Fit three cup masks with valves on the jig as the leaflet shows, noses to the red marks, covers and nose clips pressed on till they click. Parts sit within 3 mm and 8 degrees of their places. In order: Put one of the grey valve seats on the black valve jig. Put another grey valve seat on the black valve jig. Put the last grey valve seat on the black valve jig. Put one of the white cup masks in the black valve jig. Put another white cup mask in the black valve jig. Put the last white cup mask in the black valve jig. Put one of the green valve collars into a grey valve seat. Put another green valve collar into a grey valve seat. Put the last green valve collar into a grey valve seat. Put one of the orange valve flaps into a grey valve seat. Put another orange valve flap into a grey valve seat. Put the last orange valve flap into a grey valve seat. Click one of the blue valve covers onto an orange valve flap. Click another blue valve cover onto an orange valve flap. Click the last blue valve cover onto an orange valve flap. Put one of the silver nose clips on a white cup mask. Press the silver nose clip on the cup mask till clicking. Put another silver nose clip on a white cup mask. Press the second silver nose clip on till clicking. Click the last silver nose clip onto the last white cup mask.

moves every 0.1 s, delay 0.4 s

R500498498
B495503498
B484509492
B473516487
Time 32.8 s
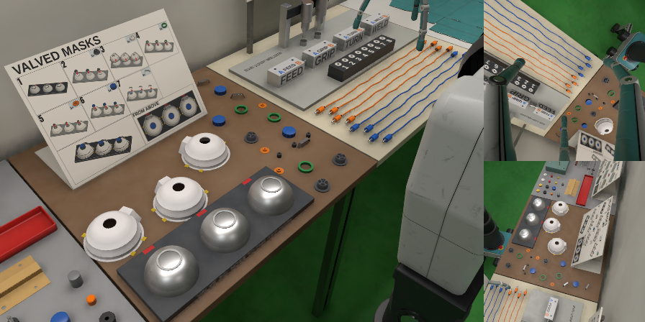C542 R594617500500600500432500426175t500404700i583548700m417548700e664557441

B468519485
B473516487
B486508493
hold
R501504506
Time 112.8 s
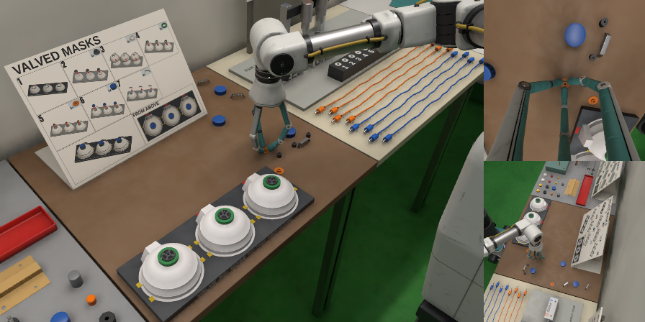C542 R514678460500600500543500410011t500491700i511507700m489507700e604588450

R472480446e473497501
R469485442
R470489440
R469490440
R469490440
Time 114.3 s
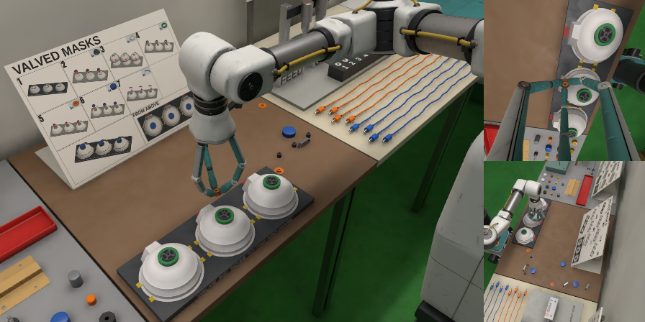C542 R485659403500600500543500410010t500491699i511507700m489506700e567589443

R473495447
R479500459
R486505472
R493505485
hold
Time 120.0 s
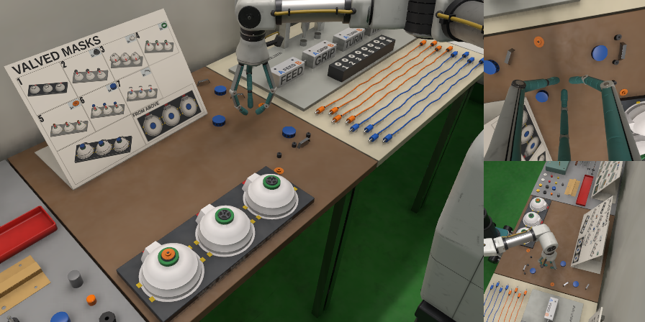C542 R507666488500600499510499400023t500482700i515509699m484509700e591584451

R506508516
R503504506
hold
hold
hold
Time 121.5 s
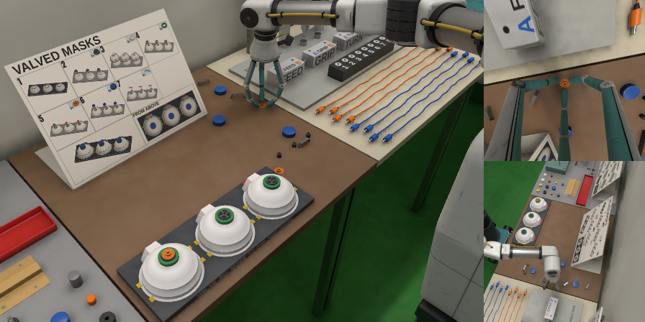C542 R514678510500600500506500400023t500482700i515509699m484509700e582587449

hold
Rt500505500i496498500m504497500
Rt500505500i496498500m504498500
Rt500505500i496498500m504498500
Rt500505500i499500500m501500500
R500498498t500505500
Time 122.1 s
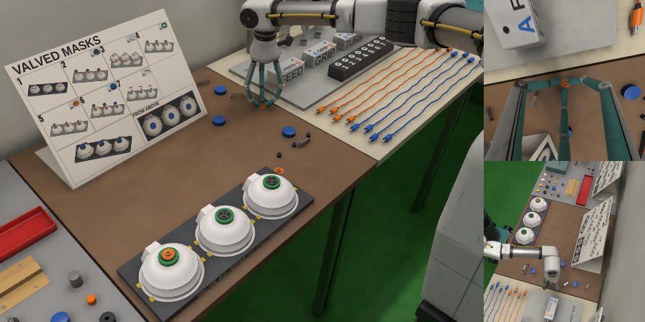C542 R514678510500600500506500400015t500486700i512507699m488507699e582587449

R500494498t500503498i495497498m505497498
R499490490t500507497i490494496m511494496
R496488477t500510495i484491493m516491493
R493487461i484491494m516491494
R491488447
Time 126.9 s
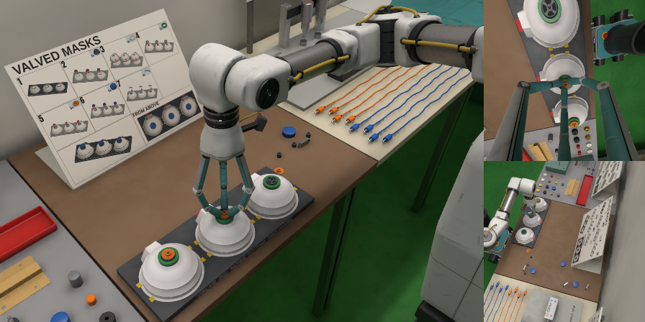C542 R491660391500600492506492401010t500492699i511506700m488507700e570595443

Ri510506501m490506501
Ri503502500m497502500
hold
R500498498
R500492498
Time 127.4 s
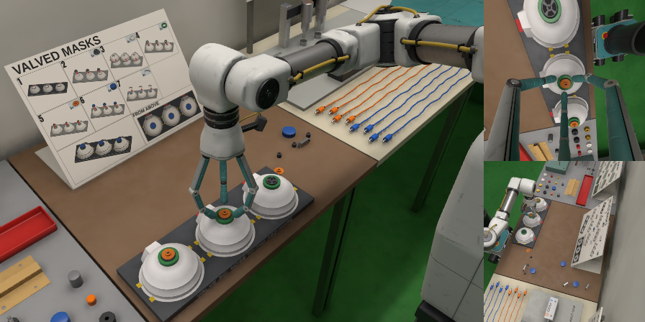C542 R491660391500600492506492401041t500473699i523513699m476513699e570595443

R500485499
R505479505500499500500
R511478513500496500500
R519484522500489499500
R523491527499483499500
R525497529499478499500
R525501530499476499500
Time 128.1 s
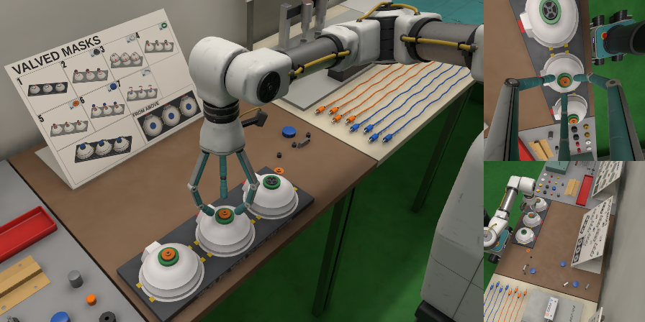C542 R491656391500600492506492401045t500471699i525514699m475514699e570593443

R526502530499475498500e529490509
R526503530499475498500e529491508
R526503531499476499500e530491507
R526503530499476499500e530492506
R526503531499476499500
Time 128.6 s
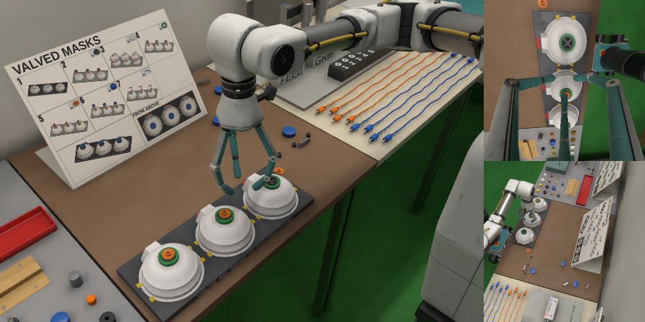C542 R500652403503600491529491405045t500471699i525514699m475514699e581589448

R525504530500475499500
R525504530500475499500
R526504530500475499500
R526506530499476498500
R525509529499476498500
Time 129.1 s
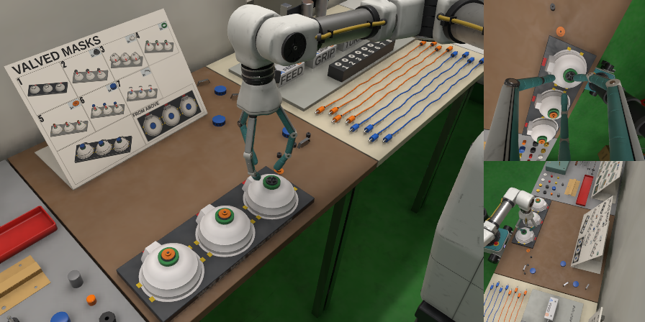C542 R512654416508599491561488421045t500471699i525514699m475514699e593585451

R523515527499476499500
R521520524500476499500
R517526519500476499500
R512531513500478499500
R507532506500485499500
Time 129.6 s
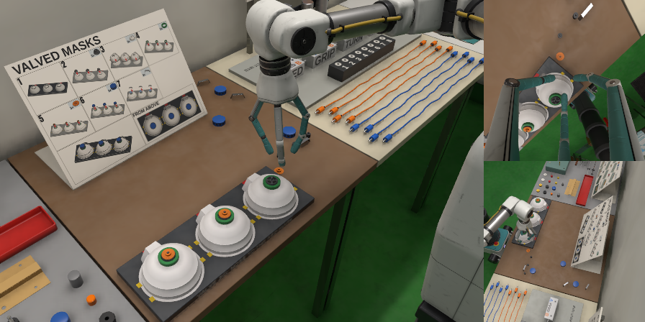C542 R523657430512599493584486448045t500471699i525514699m475514699e604583452

R503529502
R501519499500498500500
hold
hold
hold
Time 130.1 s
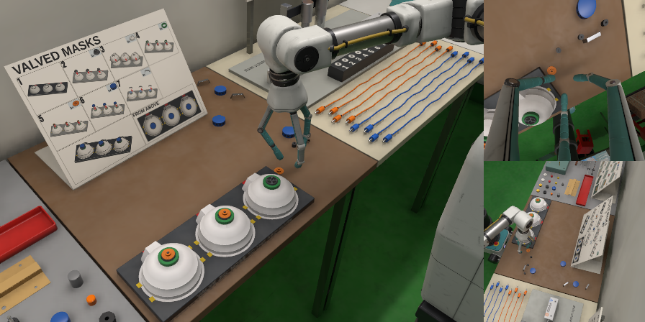C542 R529668439516599497596484478045t500471699i525514699m475514699e609586451

hold
R500500498
R500503498
R500505498
R500506499
R500504499
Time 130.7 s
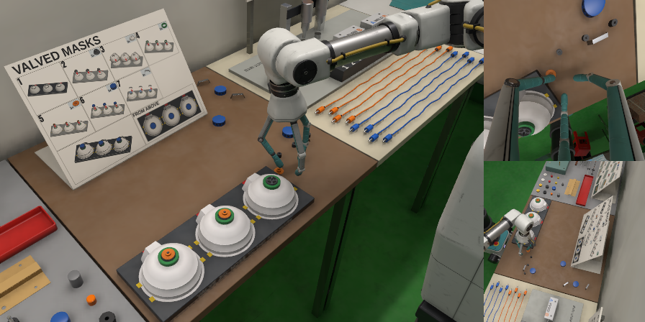C542 R530673439516599497597484480045t500471699i525514699m475514699e609588450

hold
R500500499
hold
hold
R503500500
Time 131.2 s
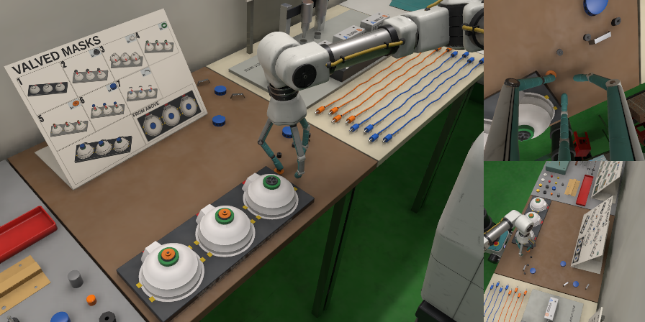C542 R530675439516599497597484480044t500472699i525514699m475514699e608589450

R505500502
R508500504
R508500504t500500501
R506499502
R503497500
R501493499t500499501
R500489499
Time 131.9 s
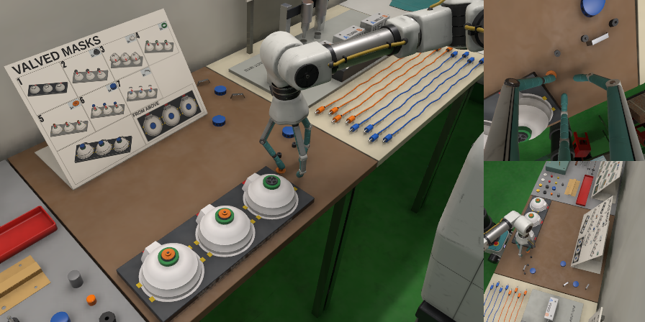C542 R531675440515599497597484480044t500472699i525514699m475514699e610589450

R500484499t500500499
R500483499e502490502
R500487499
hold
R500497498
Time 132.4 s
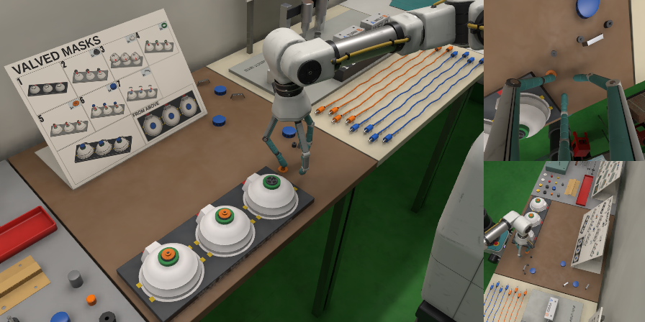C542 R532673440515599497597484480045t500471700i525514699m475514699e611588450

hold
hold
R493500500501500505500t500505500i495497500m505497500
R486501501502500509500t500510500i491495500m509495500
R482503502503500512500t500503499i495497499m505497499
R481502502503500512500t500500501i499500500m501500500
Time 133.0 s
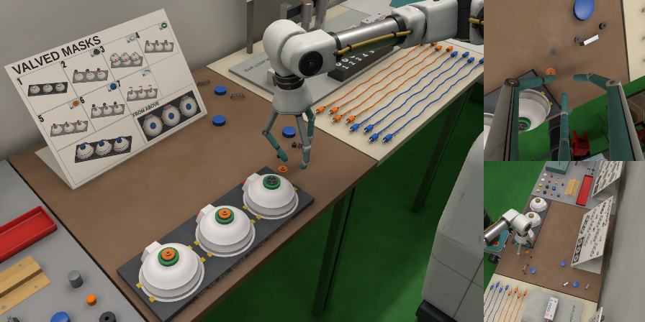C542 R532670440516599497597484480044t500472699i525514699m475514699e612585451

R486501502502500509500t500503500i498499500m502499500
Ri495497499m505497499
Rt500502500i499499500m501499500
Rt500501500i499499500m501499500
Rt500506498i494497498m506497498
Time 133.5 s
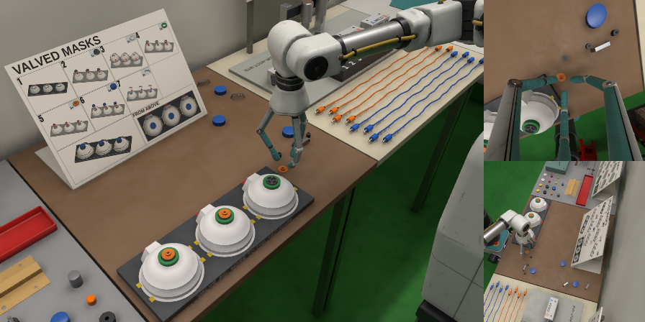C542 R526671442503600499598497479031t500477700i518511699m482511699e614586450

Rt500502500i499499500m501499500
R500504498t500498501i502501501m498501501
R501512498t500497501
R501517498
R501517499
R500513499
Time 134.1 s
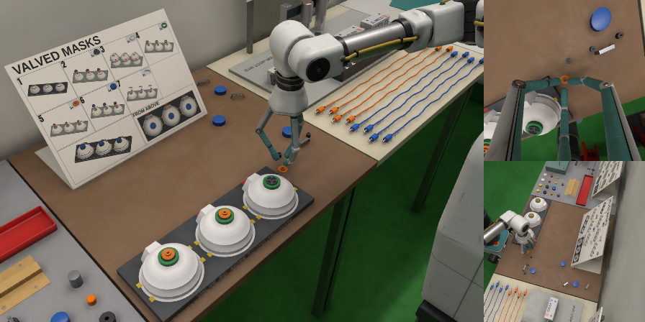C542 R524671442500600500598500479016t500485698i512507698m488507698e615587450

R500508499
hold
hold
Rt500502500i498499500m502499500
Rt500504500i496498500m504498500
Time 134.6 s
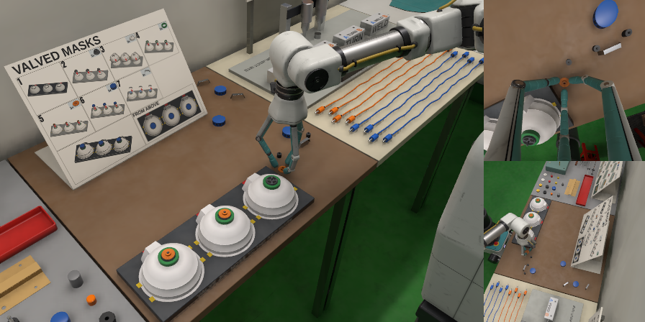C542 R525677442500600500598500479023t500482699i515509699m484509699e614589449

Rt500504500
Rt500504500i497498500m504498500
Rt500504500i497498500m503498500
Rt500504500i497498500m503498500
Rt500504500i497498500m503498500
R500496499t500500501i501500500m500501500
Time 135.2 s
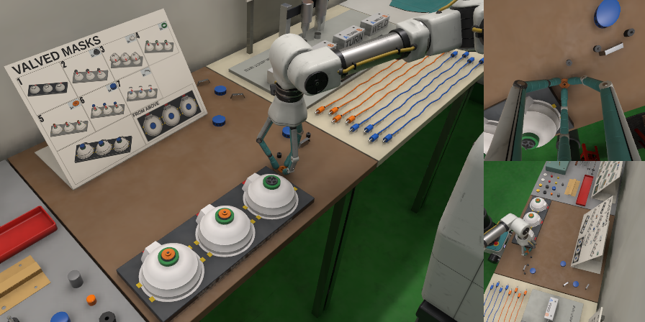C542 R524678442500600500598500479016t500486699i512507699m488507699e614590449

R500491499t500503499i495497498m505497498
R500483498501503500500t500507497i490494496m510494496
R499477496501507500500t500511495i486492494m514492494
R498476494500513500500
R497479492500518500500t500510496
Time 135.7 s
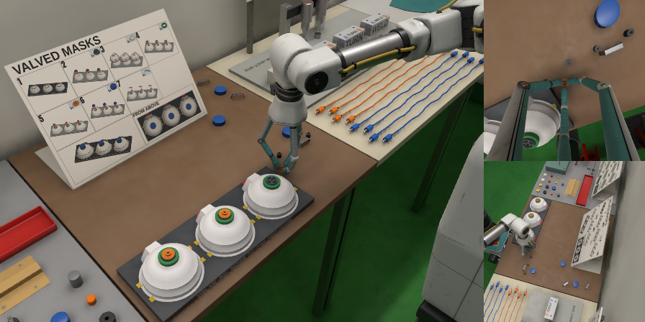C542 R524677442500600500598500479011t500490700i511506699m489506699e614589449

R497481489500521500500
R496482486500523500500
R495482483500523500500
R494484482500523500500
R493485481500522499500
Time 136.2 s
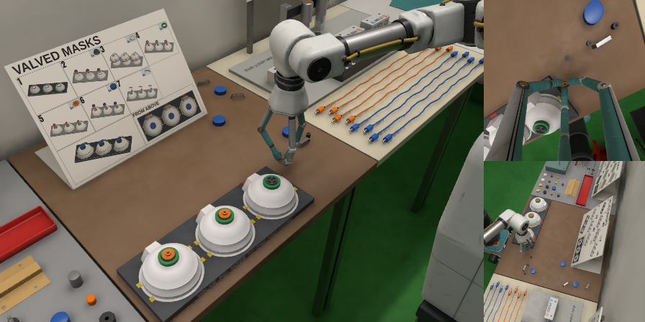C542 R524669440500600500593500464010t500490699i511506699m490507699e615587450

R493486481500522500500
R493486481500523500500e493497502
R494487480500523500500
R494487480500523500500
R494488479499522499500
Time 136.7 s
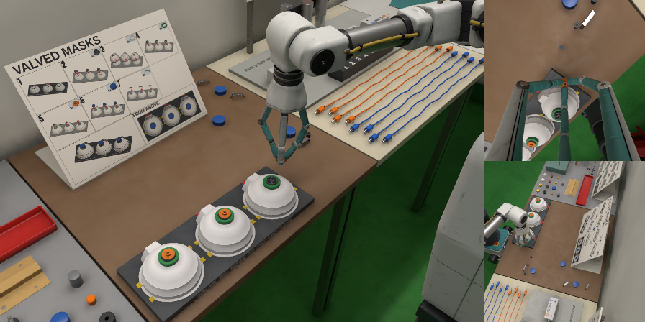C542 R522663434500600500577500436010t500490699i511506699m490507699e612587450

R493488479499523500500
R493488480500523500500
R493490480500523500500
R494491480500522500500
R495493482500522500500
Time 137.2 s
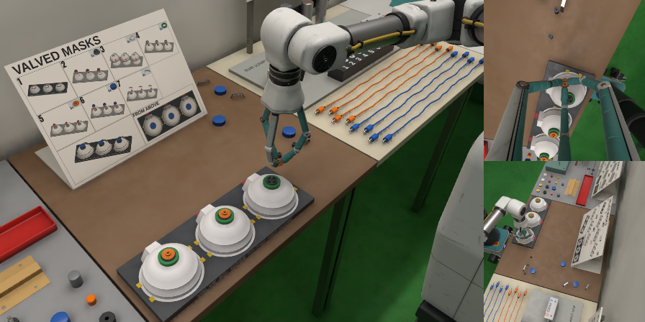C542 R519658426500600500551500414010t500490699i511506699m490507699e607587451

R495496483500522500500
R495502486500517500500
R496508489500510500500
R498508492500504500500
hold
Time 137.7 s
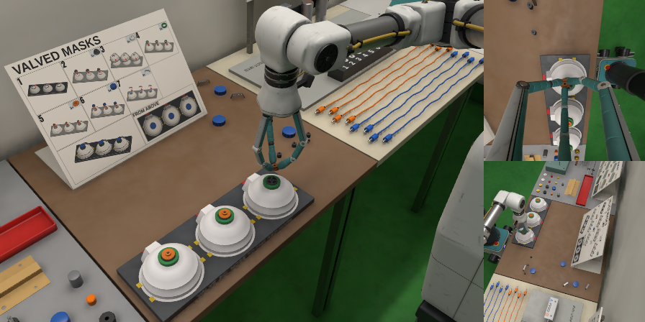C542 R517654418500600500520500402010t500490699i511506699m490507699e602588451

hold
hold
hold
R500499499499500500500
R499500500497500499500
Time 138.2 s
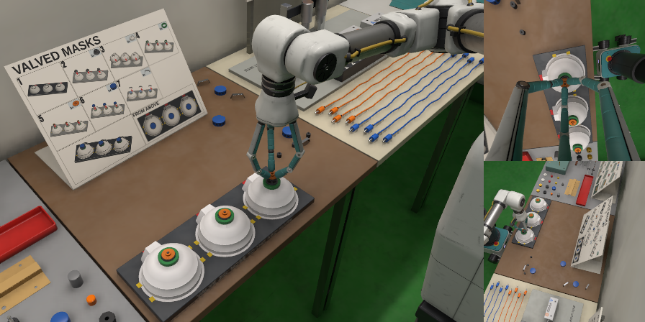C542 R515657415500600500508500400010t500490699i511506699m490507699e599591450

R499502500496500499500
R499504499
R500504499
R500504498
R500504499
R500505499
hold
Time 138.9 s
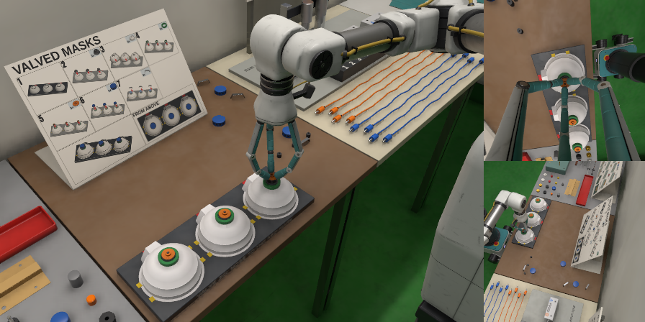C542 R515657415501600496508496400010t500490699i511506699m490507699e600591450

hold
R500500498
hold
hold
hold
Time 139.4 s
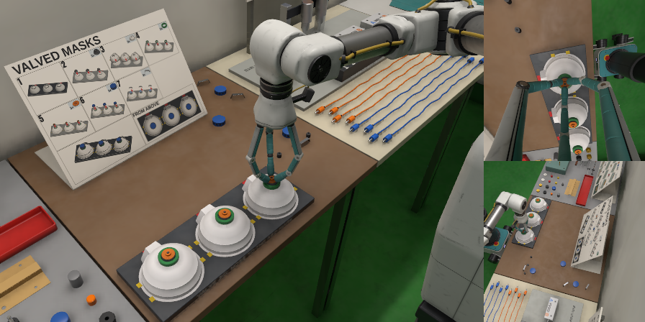C542 R515660415501600496508496400010t500490699i511506699m490507699e600592449

hold
Rt500502499i493496497m506496497
Rt500488500i507504499m493504499
Rt500479501i516510500m483509500
Rt500480501i518511501m482510501
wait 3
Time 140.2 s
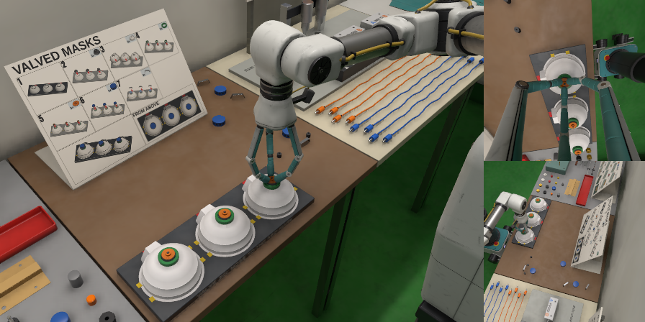C542 R515660414501600496508496400012t500487698i511506698m490506698e600592449

R500497499
R500492499
R501486501
R503485510500499500500
R506488523500496500500
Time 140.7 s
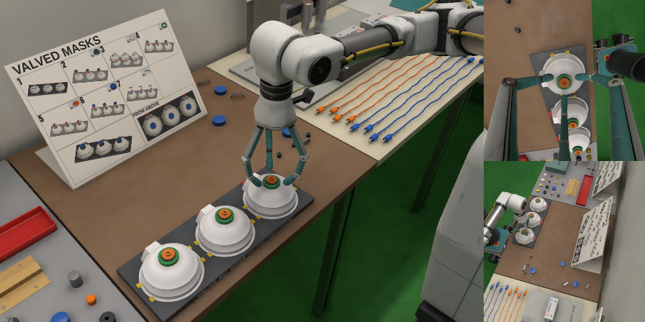C542 R515660414501600496508496400053t500467699i528516699m472516699e600592449

R511497540501490500500
R514505552501484501500
R516511560501480501500
R517513562501478501500
R517514563502477501500
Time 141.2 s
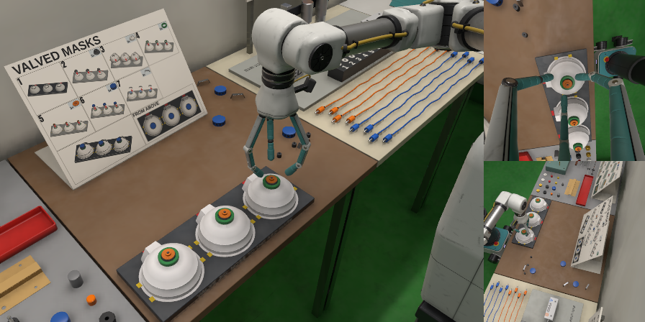C542 R516656419501600496510496401053t500467699i528516699m472516699e602590450

R517514563502477501500
R517514563503477501500e517493499
R517514562502478501500e512492500
R516515560502478500500
R515516555502480500500
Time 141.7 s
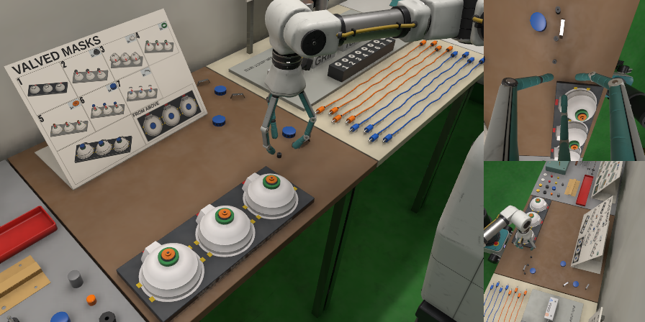C542 R523661445500600497539497408053t500467699i528516699m472516699e613586450

R511516542502486501500
R508515528
R504510513
hold
R500500500501500500500
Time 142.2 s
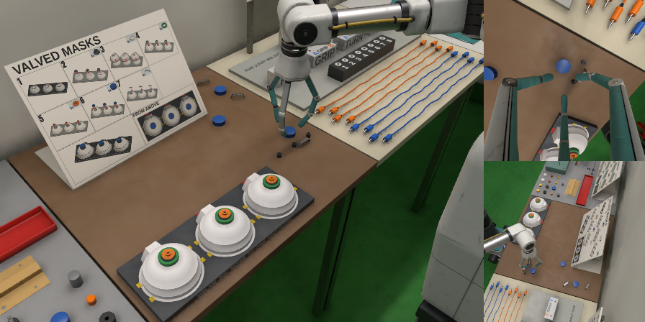C542 R529668471500600499566499425053t500467699i528516699m472516699e618584450

hold
hold
R500506499t500505500i496498500m504498500
R500513499
R500517498t500505500
R500514498t500505500i497498500m504498500
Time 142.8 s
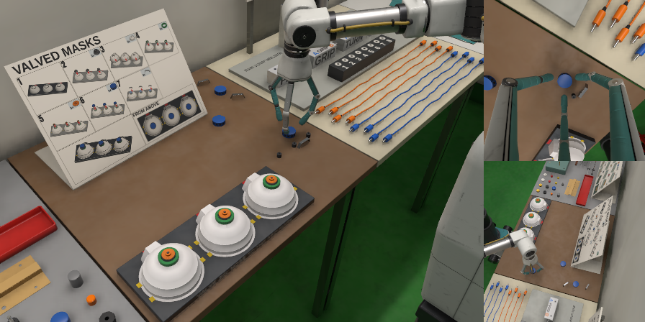C542 R531671477500600500568500427053t500467699i528516699m472516699e618585450

R500508498t500505500i497498500
Rt500505500i497498500m503498500
Rt500505500i497498500m503498500
Rt500505500i497498500m503498500
Rt500501500i497498500m504498500
